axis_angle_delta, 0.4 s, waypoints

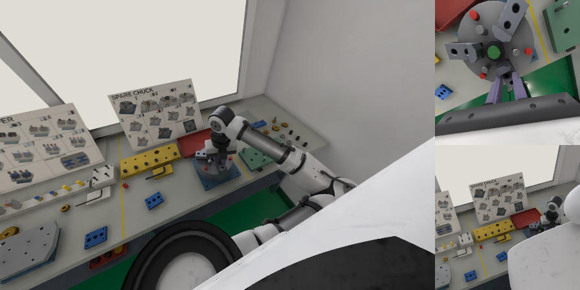R 548 -196 975, 0 0 -100, -27 -96 -1, 21. Base. Head -26 49. Camera 240 -34 1477, 60 -29 -75, -44 -90 0

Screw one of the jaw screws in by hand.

position: 0.0 -0.3 0.0; rotation: 0.00 0.00 1.00 27.0
base: 0.0 0.0 0.0
